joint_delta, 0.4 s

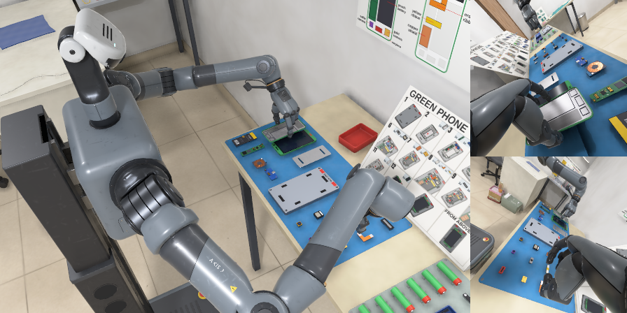R joints 22 63 -14 105 98 -81 -53, 522 -279 111, 0 1 -100, 15 99 1, 9, tips 17 28 107, 25 64 109, 6 44 75, -13 40 67. L joints 37 49 -32 88 90 -73 -53, 595 202 43, 0 -2 -100, -17 98 -1, 43, tips 16 -6 124, 27 -86 125, 6 -45 64, -13 -42 57. Torso joints 681. Base. Camera 71 -787 981, 23 69 -69, 91 -41 -11

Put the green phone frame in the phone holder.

R499500500500500501500501t500500500i500500500m500500500r500500500 L509455428610413552652485t503484499i498515499m500500500r500500500 B500500500
